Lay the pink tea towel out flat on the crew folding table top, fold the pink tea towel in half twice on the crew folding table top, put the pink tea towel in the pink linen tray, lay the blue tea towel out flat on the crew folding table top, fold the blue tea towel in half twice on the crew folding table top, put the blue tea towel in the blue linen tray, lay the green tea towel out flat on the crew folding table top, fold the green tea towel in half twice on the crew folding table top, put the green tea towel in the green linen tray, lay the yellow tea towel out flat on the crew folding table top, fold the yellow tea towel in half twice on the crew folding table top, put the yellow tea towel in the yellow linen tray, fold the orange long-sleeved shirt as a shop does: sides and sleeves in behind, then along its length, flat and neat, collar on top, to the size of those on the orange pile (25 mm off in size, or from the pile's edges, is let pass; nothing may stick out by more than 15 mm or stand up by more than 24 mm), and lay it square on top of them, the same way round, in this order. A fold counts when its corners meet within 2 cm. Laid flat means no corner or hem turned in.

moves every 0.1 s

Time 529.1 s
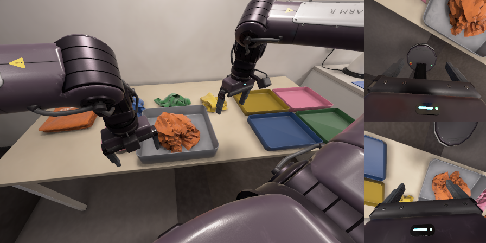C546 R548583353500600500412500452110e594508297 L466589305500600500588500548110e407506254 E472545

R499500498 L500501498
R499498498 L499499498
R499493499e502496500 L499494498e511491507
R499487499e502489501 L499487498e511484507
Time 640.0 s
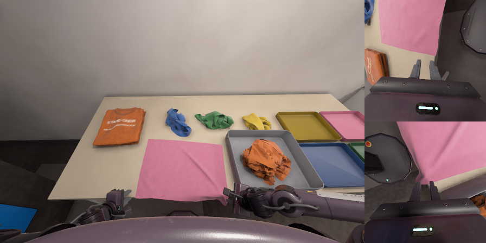C550 R556674284484596525526480594022e629563253 L437673286514583553501554416025e371565240 E500550

R501484508496513500500 L500487506496499502500
R500485511495516500503 L500487510496499503500
R499485512495518499500 L500487512495499503500
R499485513495518499505 L500487511495499503505
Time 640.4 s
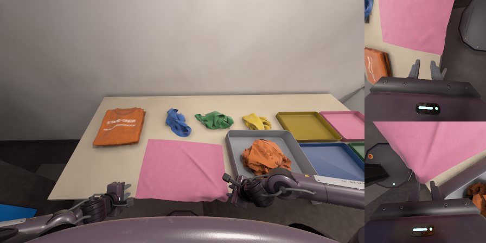C550 R555666289490597521548486586028e629562256 L437667290510587548500548412032e370560240 E500550

R499484513495518499500e493499525 L499487511495498503500
R500484513495518499503 L501486511495498503500
R500484513495518499500 L500486511495499503500
R500485512494519499500 L500487511495499503505
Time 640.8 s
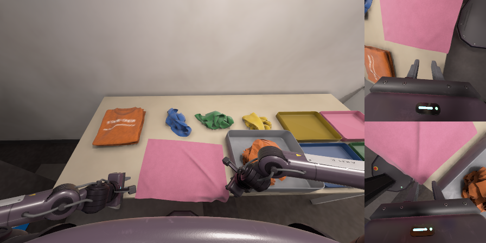C550 R555658295496599515570492571034e626562265 L437660296505591541500541409037e369557241 E500550

R499485512494519499500 L500487511494499503500
R499485512495518499504 L499487511494499503500
R499487514496518499500 L499490512495499503500
R499490515496519500500 L499494514495499502500
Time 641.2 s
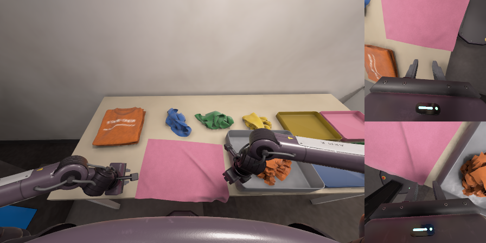C550 R555652301500600509587496549038e622561274 L437654301500594534500534406037e370562246 E500550

R500494517497519500500 L500498517495499501500
R501499518498518500500 L501501519496500501504
R501502519499518501500 L502502520496500500500
R501502519499518501500 L502503520496500500500
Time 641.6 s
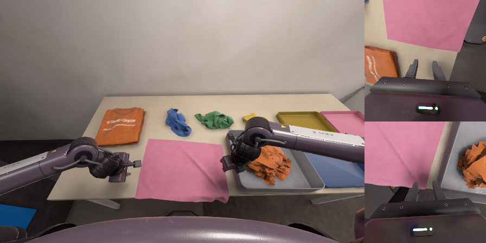C550 R555651309501600505597498523038e619561278 L437654310500596528500528404037e373569254 E500550

R501502519499519500500e492495513 L502503520496500500500
R501502519499519500500e492490514 L502504520497500500504
R501502520499518501500e492492512 L501503521497500500497
R500502519499518501500 L501503521496500500500
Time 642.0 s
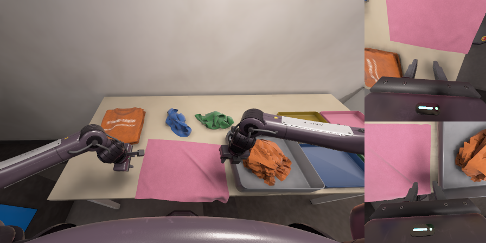C550 R555652318502600503600499495038e616559283 L438655320500597523500523403041e377574261 E500550

R500501519499519501500 L501503521496500501500
R501501518499519501500e492496511 L501503521497500501500e511504521
R501501519499518500500e491491512 L501503521497500500500e511499521
R501501519499518500500e490494511 L501503520496500500500e511497522
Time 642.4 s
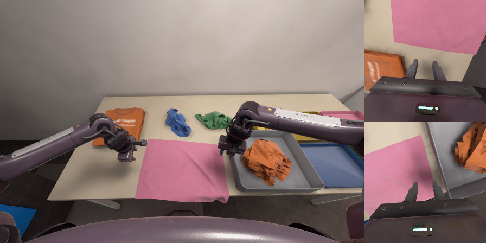C550 R555652326501600501595499470038e612558288 L438656328500598518500518402038e382577270 E500550

R501503518499518501500 L501503520497500500500e511496523
R502505518500519501500 L501503521497500500500e511495522
R503507518500519500500 L502504520497500500500e513494522
R502509517500518500500 L503506519498500500500e514494521
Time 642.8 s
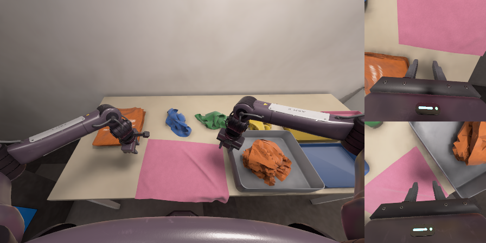C550 R556654335500600499581499441038e609559291 L439658338500599512500512401038e387575279 E500550

R502511516500518500500 L501509519498500500500e514498519
R502511515500519500500 L501510519498500500500
R501511515501519500500 L501510519498500500500
R501510516501518499500 L501509519498500500500
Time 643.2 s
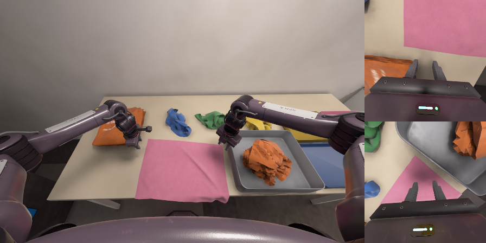C550 R557659342500600499561499421038e605562293 L439662347500600508500508400038e393575286 E500550

R502511515500518499500 L500509519498500500500
R502512516500518500500 L501510519498500500500
R502512516501519500500 L502510519498500500500
R503511516501519500500 L502510519498500500500
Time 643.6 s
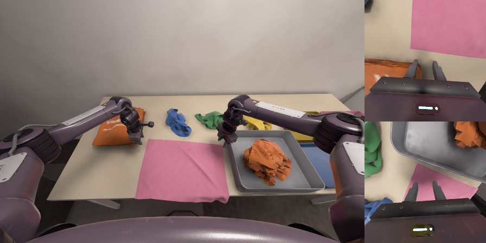C550 R558663349501600499540499408038e600566296 L440666355500600505500505400038e401576292 E500550

R502511515501518500500 L502510519498500500500
R502511515500518500500 L501510519498500501500
R501511515500518500500 L501510518498500500500
R501510513500516499500 L501509516498500500500
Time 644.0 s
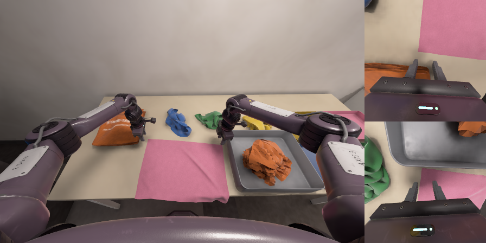C550 R558669357500600499509499400038e594569299 L440671364500600500500500400038e412577299 E500550

R501507509501512499500 L501506511
R501503506501507500500 L500503506
R501502501500503500500
R500501499500501500500 L500500499
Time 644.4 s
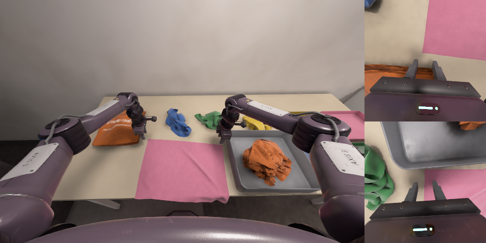C550 R559670359501600499500499400038e591571300 L440672367500600500500500400038e418577302 E500550

hold
hold
R500504498 L501503498
R501509496501501500500 L503507497
R503517493501503500500 L507515496500502500500
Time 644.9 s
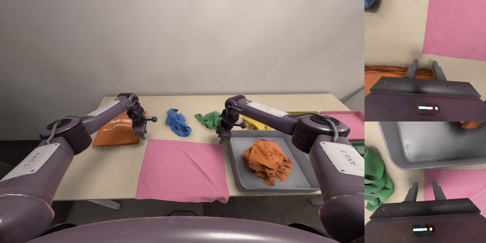C550 R559672359501600499499499400038e591572300 L441673367500600500500500400038e419578302 E500550

R504524491501504500500 L510521496500503500500
R504526491500503500500e496508499 L510522496500503500500
R503524492500503501500e495507500 L509521496500502500500
R501518495 L505517496
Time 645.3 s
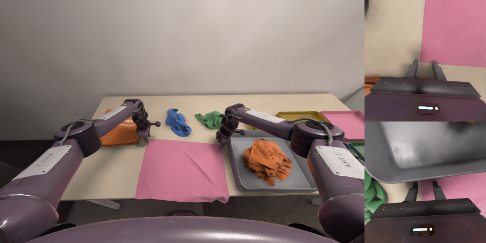C550 R560682356500600500494500400038e591576299 L445682366500600499496499400038e426582302 E500550

R500513496 L502511498
R499508498 L499507498
L499504498
R500502499 L499502497500501500500
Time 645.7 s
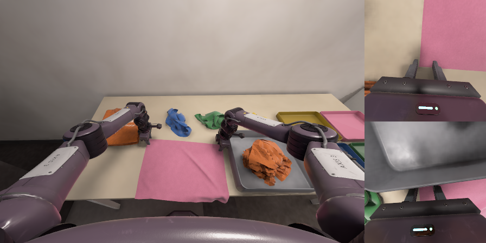C550 R560686355500600500493500400038e589578299 L445686366500600500496500400038e429583303 E500550

hold
hold
hold
R499502500
R499502502 L498502498
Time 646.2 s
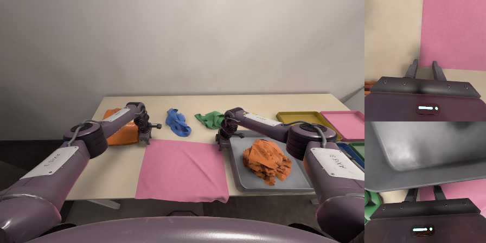C550 R560686356500600500493500400038e589578299 L445686366500600499495499400038e429583303 E500550

R498502506 L497502499500499500500
R497502509501499500500 L496502500
R496502511501498499500 L496502500500499500500
R496502511 L495502501
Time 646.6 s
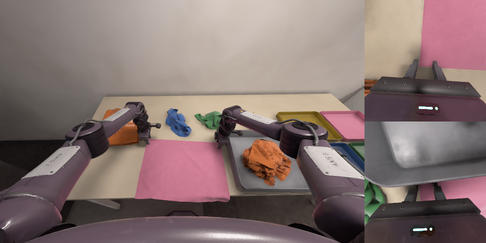C550 R559686359500600500495500400038e585578301 L444686367500600499496499400038e430583303 E500550

R496502512500498500500 L494502501501499500500
R497502512 L494502501501498501500
R496503512500499500500 L494502500
R496503512501498500500 L495502500500499500500
